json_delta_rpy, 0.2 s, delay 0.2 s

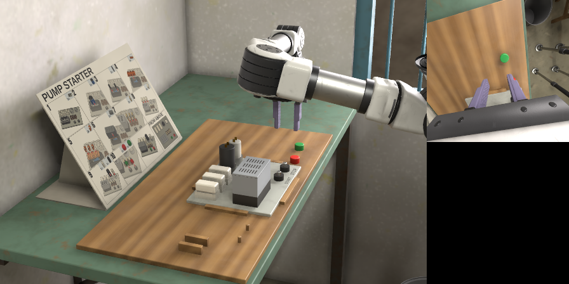R 669 -198 92, 0 1 -100, -99 -15 0, 40. Camera -36 1311 791, 48 -78 -41, -86 -51 -3

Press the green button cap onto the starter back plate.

{"arm": {"position": {"x": -4.3, "y": -6.7, "z": -10.0}}}
